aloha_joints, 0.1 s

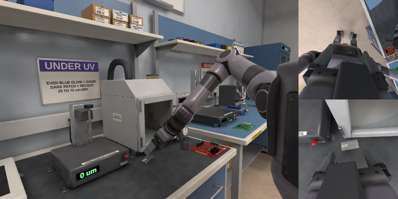R joints 2 116 -38 126 -147 41 -74, 371 -532 64, 53 -38 -76, -59 -81 -1, 89. L joints 158 -2 -104 56 -23 115 -115, 279 -2 505, 0 0 -100, 0 -100 0, 94. Torso joints 379. Camera 368 177 365, 3 -99 -12, -100 -2 -3
[2.760, -0.028, -1.812, 0.970, -0.403, 2.012, -2.008, 1.00, 0.033, 2.027, -0.671, 2.198, -2.559, 0.711, -1.283, 0.95, 0.379]

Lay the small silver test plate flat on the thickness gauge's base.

[2.760, -0.028, -1.812, 0.970, -0.404, 2.012, -2.009, 1.00, 0.048, 2.029, -0.700, 2.201, -2.590, 0.709, -1.266, 0.95, 0.379]
